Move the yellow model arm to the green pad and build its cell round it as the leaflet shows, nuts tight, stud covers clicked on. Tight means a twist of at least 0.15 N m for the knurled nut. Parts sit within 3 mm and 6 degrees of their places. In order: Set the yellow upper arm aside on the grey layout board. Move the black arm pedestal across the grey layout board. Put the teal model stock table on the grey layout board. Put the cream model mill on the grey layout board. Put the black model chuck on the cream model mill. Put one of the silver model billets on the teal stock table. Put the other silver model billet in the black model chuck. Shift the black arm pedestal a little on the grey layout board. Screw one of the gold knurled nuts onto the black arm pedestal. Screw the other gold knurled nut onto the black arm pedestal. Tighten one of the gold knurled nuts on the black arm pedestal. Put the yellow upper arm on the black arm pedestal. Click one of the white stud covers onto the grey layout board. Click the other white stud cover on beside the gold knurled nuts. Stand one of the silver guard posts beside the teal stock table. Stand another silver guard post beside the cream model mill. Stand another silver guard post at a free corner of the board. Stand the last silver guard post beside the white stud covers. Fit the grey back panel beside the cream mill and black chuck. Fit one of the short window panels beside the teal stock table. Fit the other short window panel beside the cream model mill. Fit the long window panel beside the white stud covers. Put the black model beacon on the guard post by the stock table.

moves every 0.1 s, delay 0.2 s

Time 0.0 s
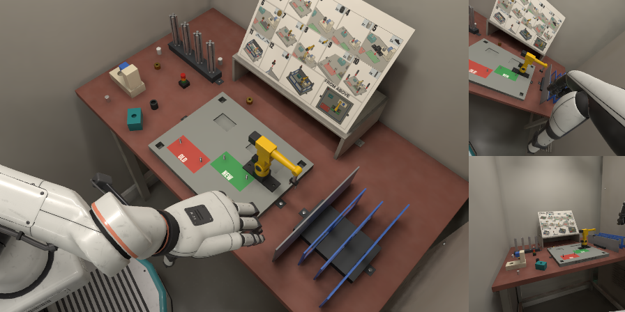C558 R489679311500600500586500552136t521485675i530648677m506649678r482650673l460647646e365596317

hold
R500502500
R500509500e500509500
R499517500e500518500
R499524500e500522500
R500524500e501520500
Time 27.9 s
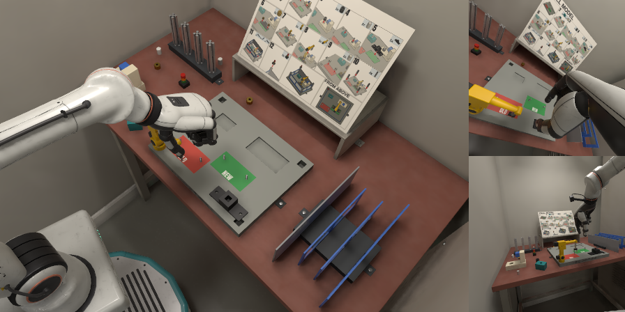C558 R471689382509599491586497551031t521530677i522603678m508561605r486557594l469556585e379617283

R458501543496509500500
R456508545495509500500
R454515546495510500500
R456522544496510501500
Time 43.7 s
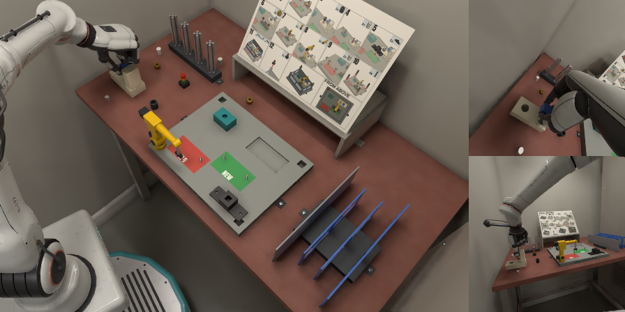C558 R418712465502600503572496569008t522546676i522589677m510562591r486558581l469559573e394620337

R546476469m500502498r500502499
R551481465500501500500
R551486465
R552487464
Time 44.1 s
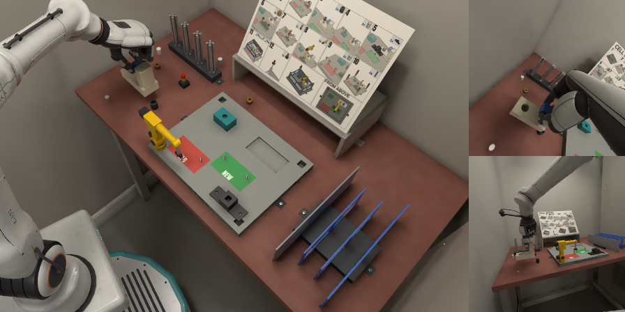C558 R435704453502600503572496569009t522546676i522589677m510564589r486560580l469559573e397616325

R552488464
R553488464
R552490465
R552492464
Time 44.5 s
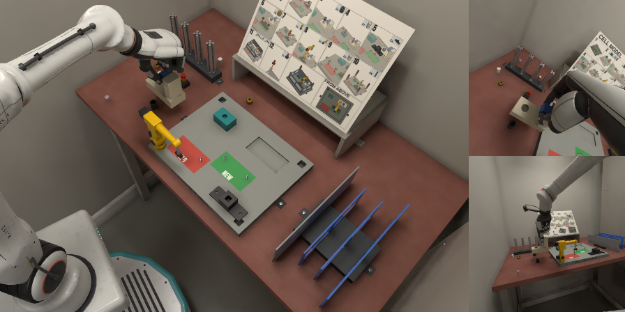C558 R458699438502600503573496569009t522546676i522589677m510564589r486560580l469559573e399614315

R552494464
R552495464
R552496464
R554498463
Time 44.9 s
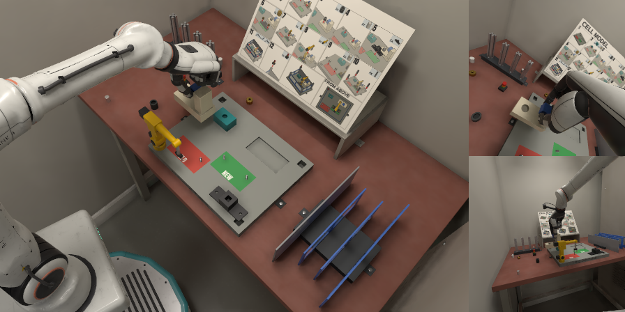C558 R481697423502600503573497569009t522546676i522589677m510564589r486560580l469559573e400614312

R552501464
R552503464
R553504464
R552505464
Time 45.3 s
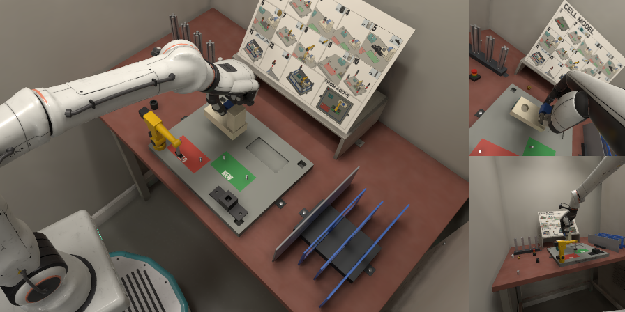C558 R507698405502600503573497569009t521546676i522589677m510564589r486560580l469559573e405615313

R547508467
R538511473500500499500
R523515483
R509516492
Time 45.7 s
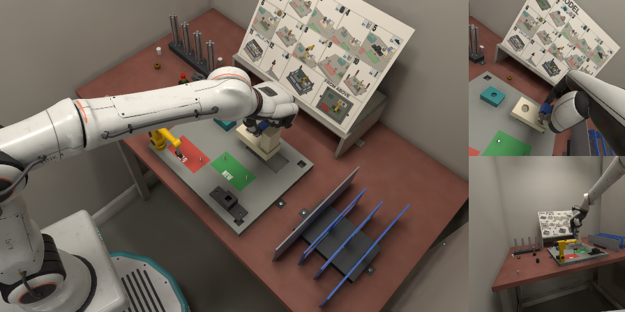C558 R525702393502600503572497569009t521546676i522589677m510564589r486560580l469559573e415617315

R501511498
R499502500
hold
hold
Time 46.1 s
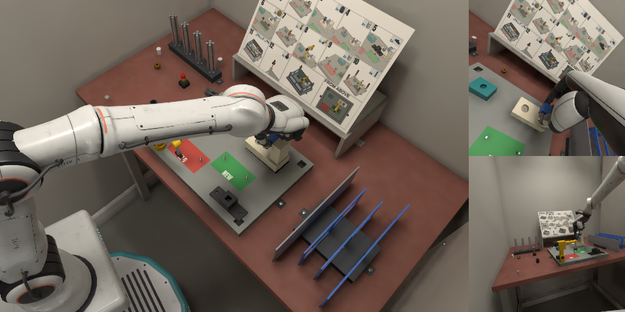C558 R527708391502600503572496569009t521546676i522589677m510564589r486560580l469559573e417617316

hold
hold
hold
R498497499
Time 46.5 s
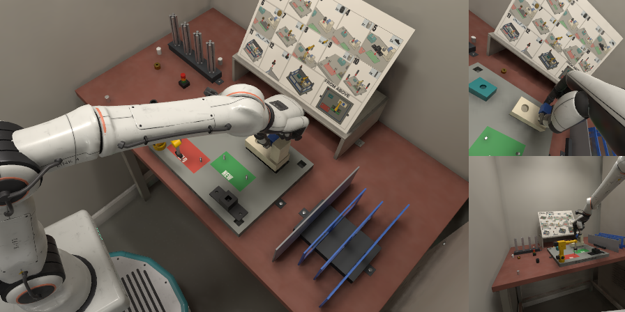C558 R527708391503600503572496569009t521546676i522589677m510564589r486560580l469559573e417617316

hold
hold
hold
hold
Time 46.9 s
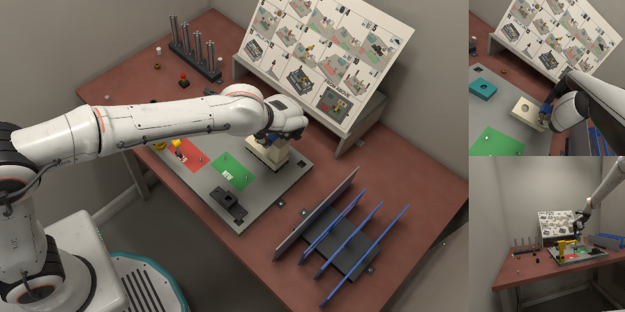C558 R527707391503600503572496569009t521546676i522589677m510564589r486560580l469559573e417617316

hold
hold
R503500502499501506500
R507502504498501510500
R506505502499501508500
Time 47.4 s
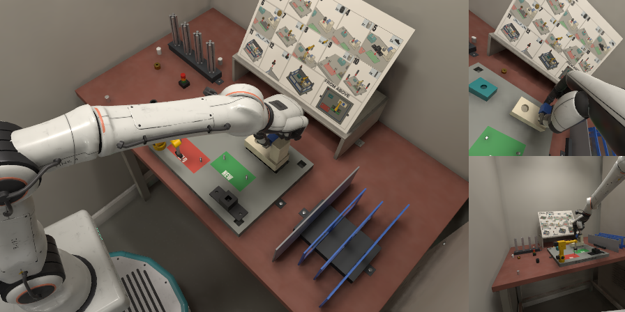C558 R528708392497600502573501568009t521546676i522589677m510564589r486560580l469559573e418618317

R502505500500500503500
R500503499
R503501499
R506500499
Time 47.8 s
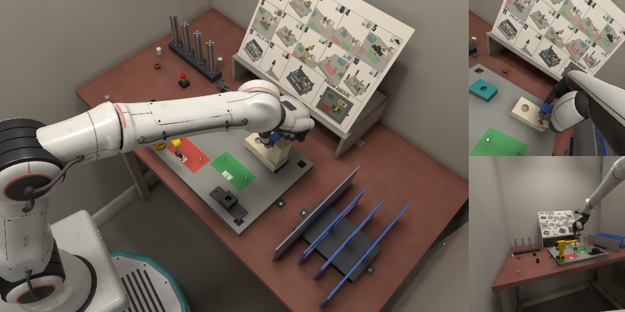C558 R529710393492600501573505568009t521546676i522589677m510564589r486560580l469559573e424620319

R507499499
R503499498501500497500
R497499498501500495500
R494501498501500494500
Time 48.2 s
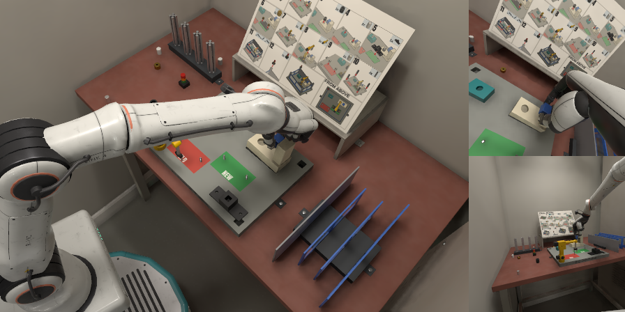C558 R531711392493600501573504568009t521546676i522589677m510564589r486560580l469559573e425620320

R494502498502500494500
R494502498501500495500
R494503498501501496500
hold
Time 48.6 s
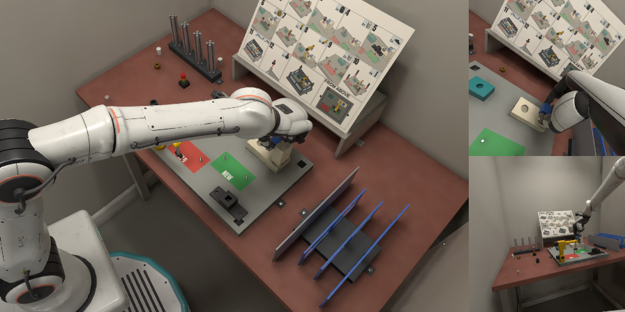C558 R529712392501600503573497568009t521546676i522589677m510564589r486560580l469559573e420618317

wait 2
R500501499t501514496i502487496
Rt500501500i500499500
R500500499t500499500i500501500
Rt500499500i500502500
Rt500499500i500502500
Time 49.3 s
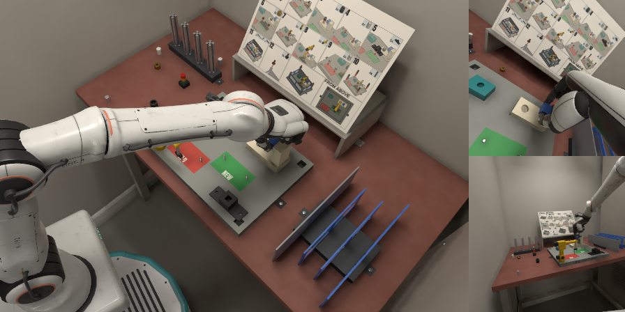C558 R528712392503600503573495568013t521543677i522591678m510564589r486560580l469559573e419618317

R499500499t500498500i500502500
R499498499t500498500i500502500
R499494500i500501500
R499483500t500497500m500500503r500498505l501498505
R496473501m500497510l500498504
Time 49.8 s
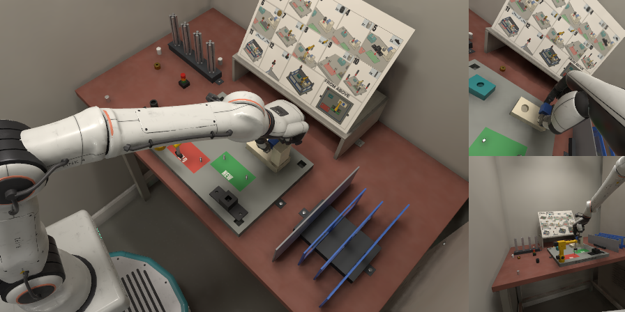C558 R528712392503600503573495568015t521542677i522593678m510564589r486560580l469559573e418618317

R483471508499499499500i500501500m499498508r500496507l501496505
R467475517498499498500m499496507r500499508l501499506
R453489525497500498500m499500507
R447502529496500498500m500501507r500501505l500501504
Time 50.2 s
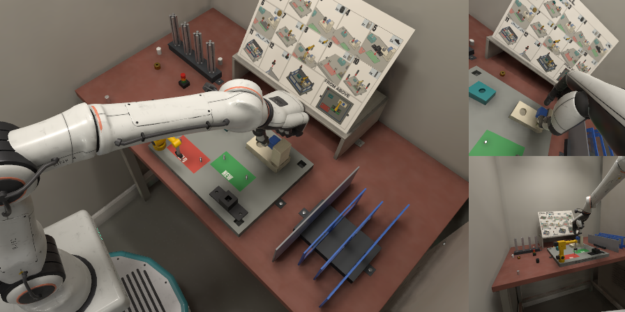C558 R521701396505600502573495568017t521539677i522594678m509561597r486556588l470555579e412616315

R444510531496499497500r500500503l500500503
R444511531496499497500m500501503
R445511529496500498500
R446511529496500498500
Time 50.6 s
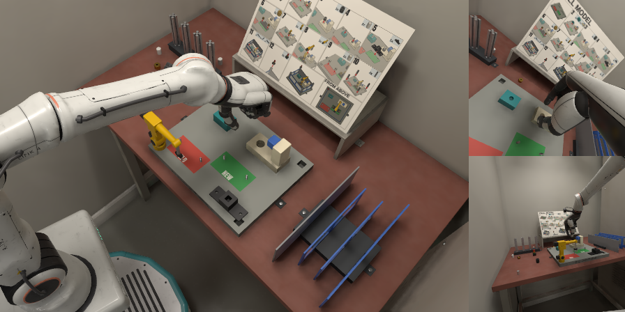C558 R501703407509600497573495569018t521539677i522594678m509562604r486557593l469556584e402614312

R445511530496499498500
R445512530495499498500
R446512529495499498500
R446512530496500498500
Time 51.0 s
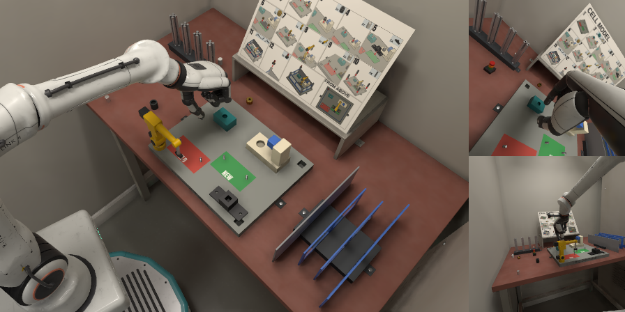C558 R478708420513599491572496569018t521539677i522594678m509562605r486557594l470556584e400614314

R447511529497500498500
R447513529497499498500
R453515525497499499500
R461518521498499499500
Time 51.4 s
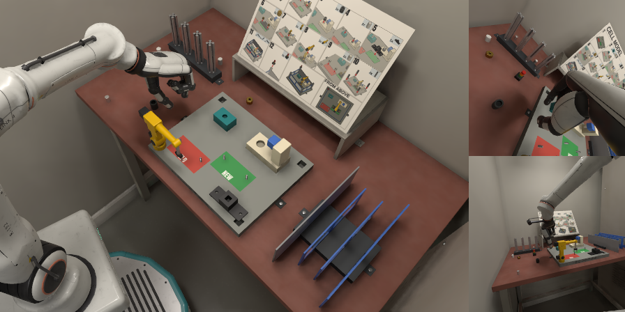C558 R455713433518597485572497569018t521539677i522594678m509562605r486557594l470556584e398616323

R476519513499500500500
R489519505
R498511500
hold
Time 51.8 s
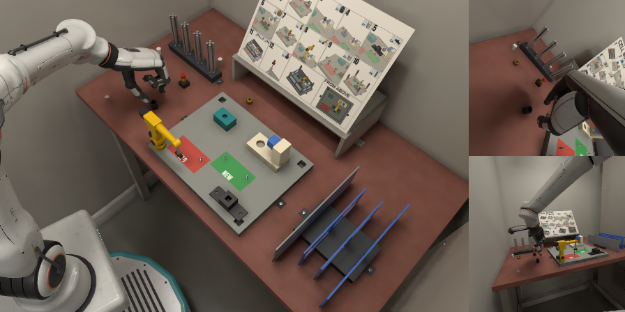C558 R440722442520596482572498569018t521539677i522594678m509562605r486557594l470556584e397618332

hold
hold
R500500499
hold
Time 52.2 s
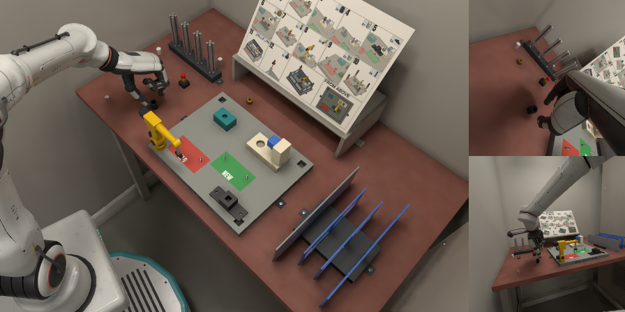C558 R440723442519597482572498569018t521539677i522594678m509562605r486557594l470556584e397618332

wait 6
R501499498
hold
hold
hold
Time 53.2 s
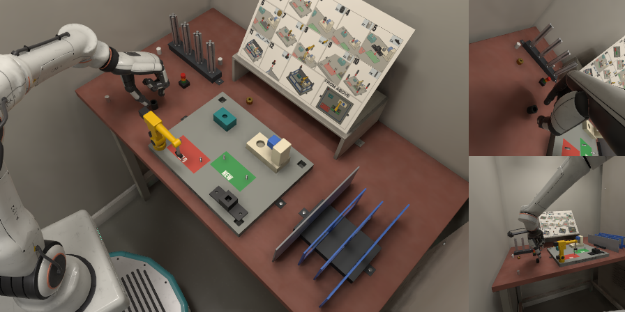C558 R440723441519597482572498569018t521539677i522594678m509562605r486557594l470556584e397618332

R497508503
R495516506
R495520505
R498516502500500501500
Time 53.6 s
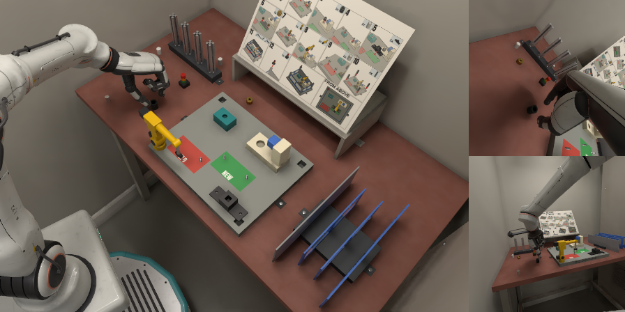C558 R439727443519597482572499569018t521539677i522594678m509562605r486557594l470556584e397619335

R499509499
R500502498500500500500
R500499499
hold
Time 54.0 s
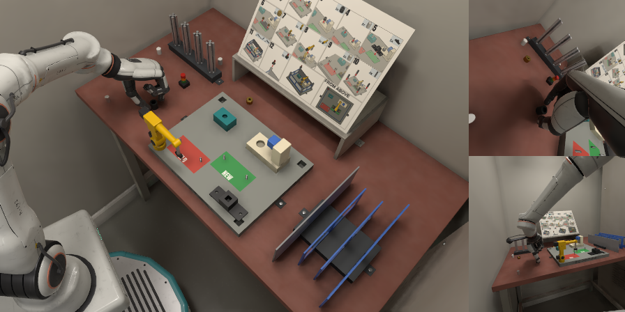C558 R439732444518597482572499569018t521539677i522594678m509562605r486557594l470556584e397620337

Rt500503500i499499500
Rt500508500i500493500
Rt500512500i500489500
Ri501489500
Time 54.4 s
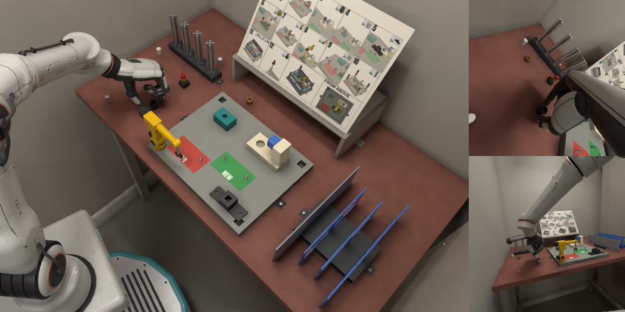C558 R439732444519597482572499569011t521544677i522591678m509562605r486557594l470556584e397620337

Rt501502499i500498499
Rt501507497i501494497m500500497r500500497l501500498
Rt502513495i502488495m500499495r500500496l501501496
Rt501515495i502487496m500500495r500500496
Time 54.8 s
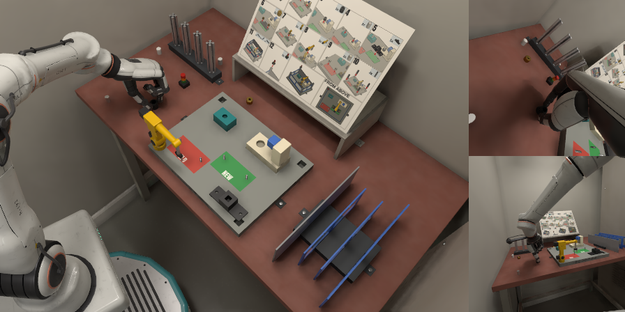C558 R439732444519597482572499569006t521547676i522587677m509562604r486557592l470556583e397620337

Ri502486496m500500495r500500496l501501496
Rm500500495r500500496l501501497
Rr500500496l500501497
Rm500500496r500501496l500501497
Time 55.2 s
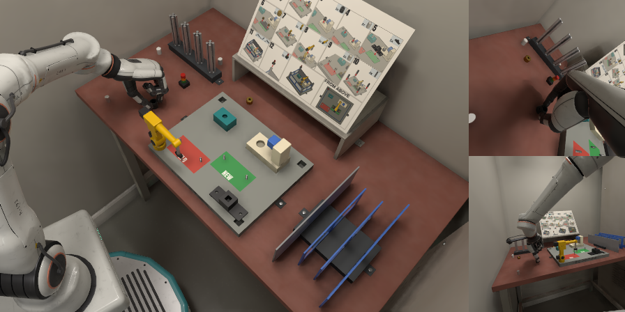C558 R439732444519597482572499569005t521548676i522587677m509562598r486557588l470557579e397620337

R500497499m500500496r500501496l500501497
R502489498500499500500
R507480495500498500500m500500496r499501496l500501497
R522475487501496500500
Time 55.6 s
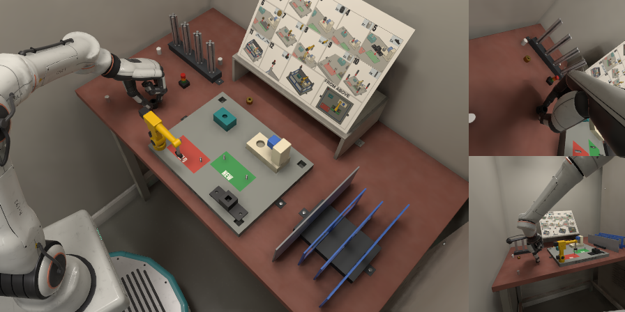C558 R439730444519596482572499570005t521548676i522587677m509562593r486558583l470558575e397620336

R537477479500494500500m500501497r499502498l500501498
R548482473500493501500
R552487471500491501500m500502498r500502499l500500499
R555489469500490500500
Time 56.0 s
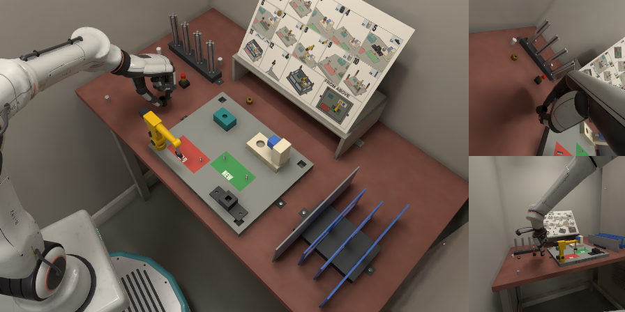C558 R456720434520597484564500577005t521548676i522587677m509563590r486560580l469560573e399616326

R554489469501490499500
R550490471501490499500
R546491473500491500500
R544491475500491500500
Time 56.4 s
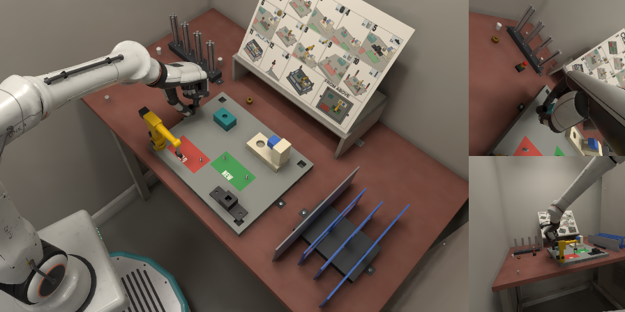C558 R476717423522597487553499585006t521548676i522587677m510564589r486560580l469559572e401615317

R542491477501492499500
R542492476501492499500
R542492476500492499500
R544492475500492499500
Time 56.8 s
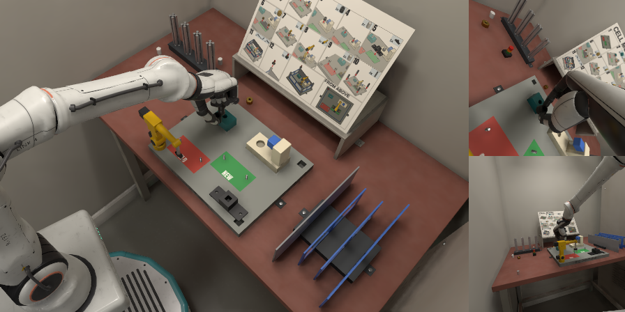C558 R495713413524597490542499591006t521548676i522587677m510564589r486560580l469559572e405615316

R545494475500493499500
R545497475500494500500
R537504479500495500500
R521512487500497499500
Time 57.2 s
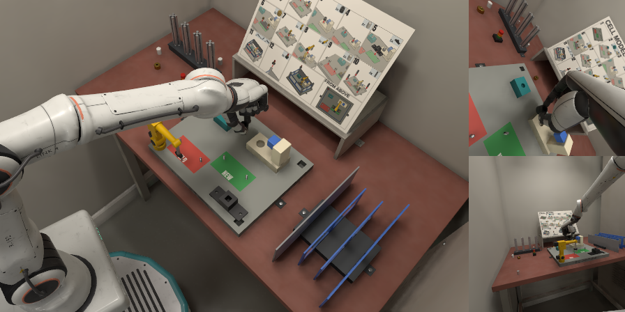C558 R515711403525597493531499595006t521548676i522587677m510564589r486560580l469559572e413616317

R507514495
R501508498
hold
hold
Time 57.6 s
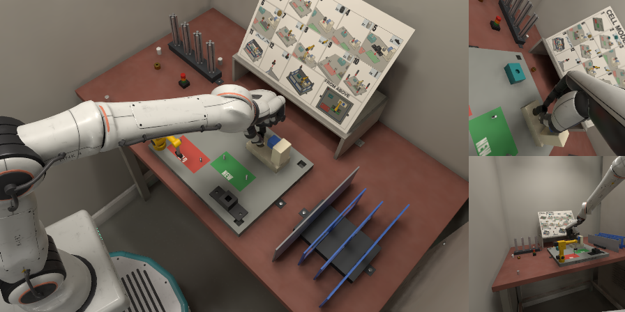C558 R521716400526596494529499596006t521548676i522587677m510564589r486560580l469559572e417618318

R499499499500499500500
hold
R499499499
hold
